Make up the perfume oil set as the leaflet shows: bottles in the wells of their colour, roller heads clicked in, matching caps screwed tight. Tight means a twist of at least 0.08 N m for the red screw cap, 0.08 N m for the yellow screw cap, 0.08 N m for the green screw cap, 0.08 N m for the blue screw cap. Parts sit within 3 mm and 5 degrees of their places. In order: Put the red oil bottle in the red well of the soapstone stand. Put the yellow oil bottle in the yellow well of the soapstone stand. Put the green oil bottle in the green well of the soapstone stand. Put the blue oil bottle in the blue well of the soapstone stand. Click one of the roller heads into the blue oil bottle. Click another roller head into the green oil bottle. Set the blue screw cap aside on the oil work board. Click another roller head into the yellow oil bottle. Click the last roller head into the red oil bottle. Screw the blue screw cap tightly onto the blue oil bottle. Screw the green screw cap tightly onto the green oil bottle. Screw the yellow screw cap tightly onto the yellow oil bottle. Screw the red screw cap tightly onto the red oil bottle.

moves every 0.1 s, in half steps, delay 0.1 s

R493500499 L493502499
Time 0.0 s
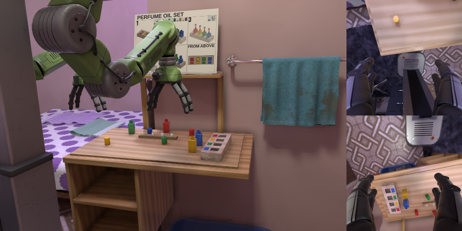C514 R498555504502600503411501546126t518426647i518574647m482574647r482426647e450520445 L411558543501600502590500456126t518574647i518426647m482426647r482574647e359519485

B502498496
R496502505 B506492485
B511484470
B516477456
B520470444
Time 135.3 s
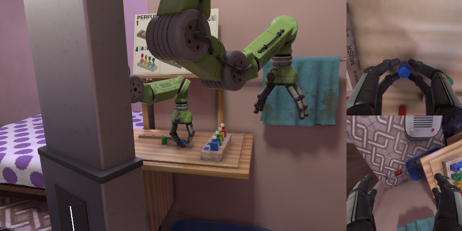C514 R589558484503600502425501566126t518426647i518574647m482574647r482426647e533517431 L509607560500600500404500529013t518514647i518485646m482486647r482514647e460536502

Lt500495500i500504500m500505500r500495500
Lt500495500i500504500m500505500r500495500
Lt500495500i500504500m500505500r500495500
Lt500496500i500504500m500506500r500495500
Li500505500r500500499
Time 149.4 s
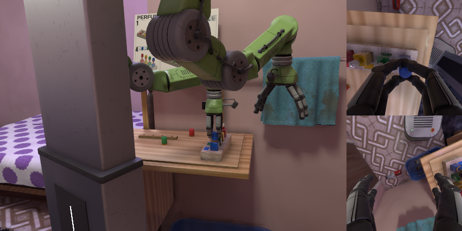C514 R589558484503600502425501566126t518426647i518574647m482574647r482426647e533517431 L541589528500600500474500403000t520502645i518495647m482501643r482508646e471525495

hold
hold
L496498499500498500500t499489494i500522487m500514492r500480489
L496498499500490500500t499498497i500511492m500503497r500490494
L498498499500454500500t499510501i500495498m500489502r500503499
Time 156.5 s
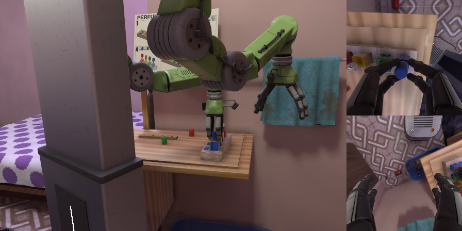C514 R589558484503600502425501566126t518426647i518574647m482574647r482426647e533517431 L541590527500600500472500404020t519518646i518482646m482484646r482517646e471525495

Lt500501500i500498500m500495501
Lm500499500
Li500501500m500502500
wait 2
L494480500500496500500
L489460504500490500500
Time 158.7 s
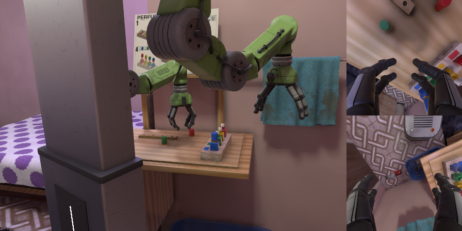C514 R589558484503600502425501566126t518426647i518574647m482574647r482426647e533517431 L507587556501600499592499540034t519525646i518475646m482475646r482525647e457531497

L448522542500394503500
L446520543500396500500
L448520542500398500500
L452522540502410501500
L461522535502424501500
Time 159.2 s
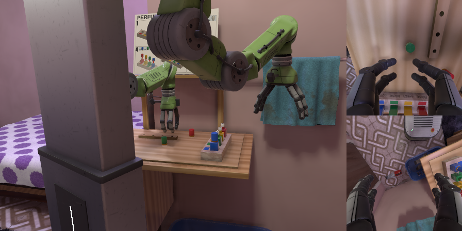C514 R589558484503600502425501566126t518426647i518574647m482574647r482426647e533517431 L494592568501600499522501598034t519525646i518475646m482475646r482525647e455533501

L471522525500444500500
L478520513500464500500
L489512504502482501500
hold
hold
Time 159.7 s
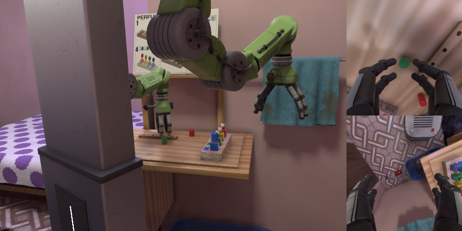C514 R589558484503600502425501566126t518426647i518574647m482574647r482426647e533517431 L488598574501600500477500597034t519525646i518475646m482475646r482525647e455534504

hold
hold
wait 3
L501498498
hold
hold
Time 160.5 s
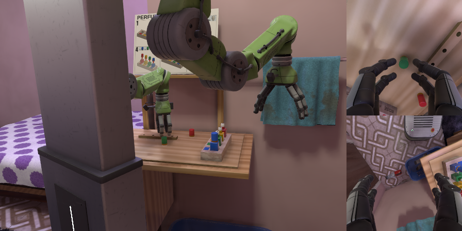C514 R589558484503600502425501566126t518426647i518574647m482574647r482426647e533517431 L488598574500600500477500597034t519525646i518475646m482475646r482525647e455534504

hold
L497512497t500496500i500504500m500504500r500496500
L497526497t500497500i500505499m500505499r500495499
L497532497t500499500i500501500m500501500r500498500
L498530499498500499500t500499500i500502500m500502500r500498500
L500526497t500495499i500506498m500507498r500493498
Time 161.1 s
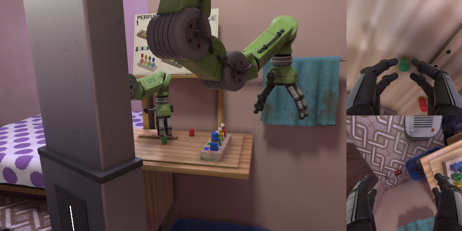C514 R589558484503600502425501566126t518426647i518574647m482574647r482426647e533517431 L488603574500600500477501597028t519522646i518478646m482478646r482521646e455535505

L500522497t500499500i500501500m500501500r500498500
Lt500496499i500506499m500505499r500494499
Lt500502501i500497501m500497501r500504501
L497500497
Lt500499501i500500501m500500501r500499501
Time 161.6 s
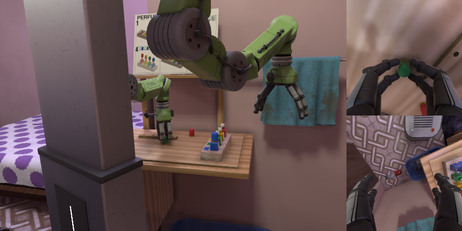C514 R589558484503600502425501566126t518426647i518574647m482574647r482426647e533517431 L488607574501600499477501597022t519520646i518482646m482481646r482518646e455535505

Lt500496501i500503501m500503501
Lt500495500m500504500r500495500
Lt500494500i500505500m500505500r500495500
Lt500494500i500505500m500505500r500495500
Lt500494500i500505500m500505500r500495500
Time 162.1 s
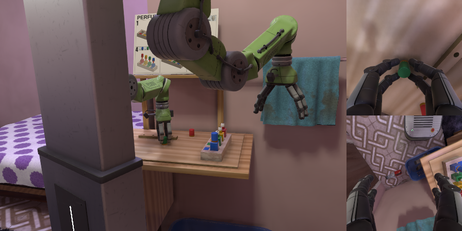C514 R589558484503600502425501566126t518426647i518574647m482574647r482426647e533517431 L488607574501600499477501597013t519514647i518485647m482485647r482514647e455535505

Lt500494500i500505500m500505500r500495500
Lt500494500i500505500m500505500r500495500
Lt500495500i500505500m500505500r500495500
Lt500499500i500506500m500501500r500495500
Lt500497499i500503499m500503499r500497499
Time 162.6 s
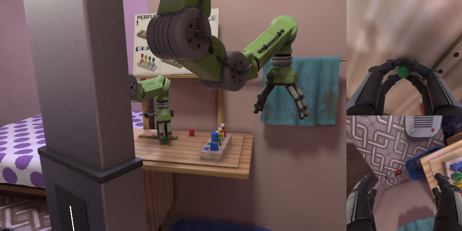C514 R589558484503600502425501566126t518426647i518574647m482574647r482426647e533517431 L488607574501600499477501597000t519506647i518491647m482491647r482507647e455535505

Lt500494497i500508496m500508496r500493496
Lt499490495i500512494m500513494r500489494
Lt499490495i500513493m500513494r500488494
Li500511494m500511495r500490495
L501496498502498501500t500493497i500509496m500509497r500492497
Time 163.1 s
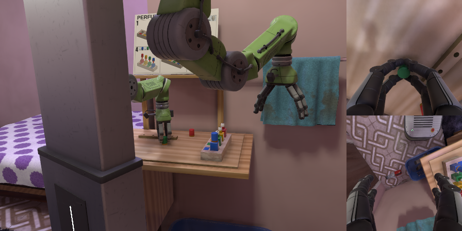C514 R589558484503600502425501566126t518426647i518574647m482574647r482426647e533517431 L488607574501600499477501597000t519505646i518493646m482493646r482505646e455535505

L508486494502492501500
L516476488500482500500
L534468479500462500500
L555464471500442500500
L571458461500426500500i500510496m500509496r500491496
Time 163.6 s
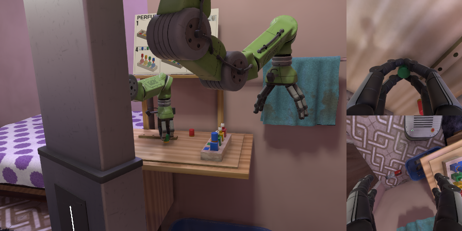C514 R589558484503600502425501566126t518426647i518574647m482574647r482426647e533517431 L493602571500600500458500591000t519504646i518493646m482493646r482506646e456535503

L579454458500418500500t499492496i500511495m500511495r500490495
L581452456500414500500t499491496i500513494m500512494r500488494
L580450453500412497500
L577456451500410497500
L576460449498410499500m500512494
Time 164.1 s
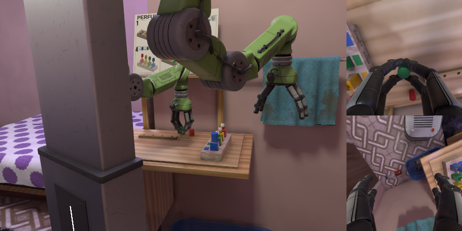C514 R589558484503600502425501566126t518426647i518574647m482574647r482426647e533517431 L513590559501600501407500538000t519504646i518493646m482493646r482505646e462534501

L576462452498412499500
L578462456498412499500
L579464458498410499500
L579470458498412499500
L573480462500420500500
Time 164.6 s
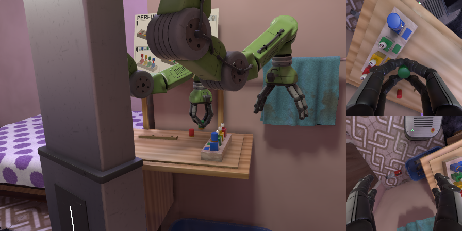C514 R589558484503600502425501566126t518426647i518574647m482574647r482426647e533517431 L534581547500600501408500460000t519504646i518493646m482494646r482505646e473531502

L560490467500432500500
L541504477500452497500
L522514487500472497500
L505512494500488497500
Lt500492496i500511495m500510495r500490495
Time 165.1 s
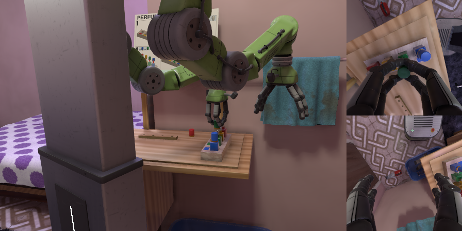C514 R589558484503600502425501566126t518426647i518574647m482574647r482426647e533517431 L546581541499600501435500424000t519504646i518493646m482494646r482505646e479530502

Lt500494497i500509496m500508496r500492496
hold
L498498499500500500500
hold
hold
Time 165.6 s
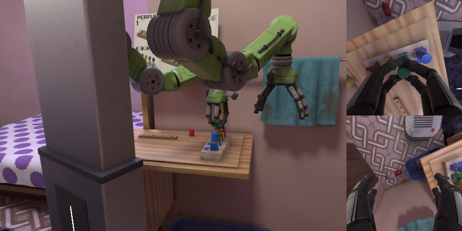C514 R589558484503600502425501566126t518426647i518574647m482574647r482426647e533517431 L546581540500600501436501423000t519504646i518493646m482493646r482505646e479530502

L497504500
L496508502498500499500
L496514502
L497516500
L497518500
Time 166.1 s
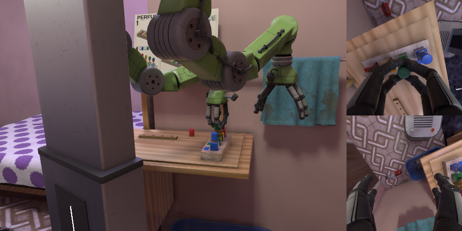C514 R589558484503600502425501566126t518426647i518574647m482574647r482426647e533517431 L546584541500600500436500423000t519504646i518493646m482493646r482505646e479530502

L499516502
L499514502
L498512499
L497508500
Lt499493497i500511495m500510496r500491496
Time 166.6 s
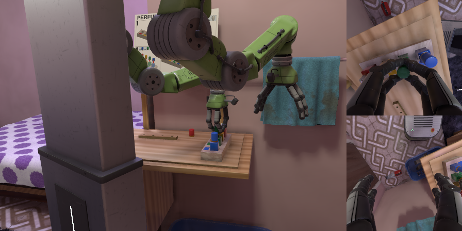C514 R589558484503600502425501566126t518426647i518574647m482574647r482426647e533517431 L546588541500600500436500423000t519504646i518492646m482493646r482505646e479531502

hold
hold
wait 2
L497498497t500492496
Li500511495r500490495
Lm500511495
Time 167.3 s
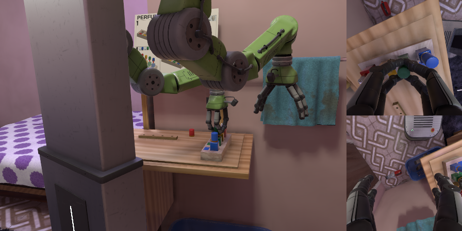C514 R589558484503600502425501566126t518426647i518574647m482574647r482426647e533517431 L546588541500600500436500423000t519504646i518493646m482493646r482505646e478531502

L497496500i500512495r500489495
hold
hold
hold
L498500499500544500500t499491496
L498502499500590500500
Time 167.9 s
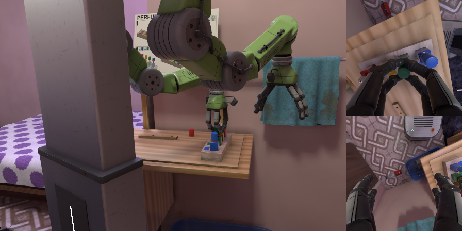C514 R589558484503600502425501566126t518426647i518574647m482574647r482426647e533517431 L546588541500600500434500425000t519504646i518493646m482493646r482505646e478531502

L497502500500612500500i500513494m500512494r500488494
L497500500500614500500
L497500500500612500500
L498500499500614500500
L497500500500614500500
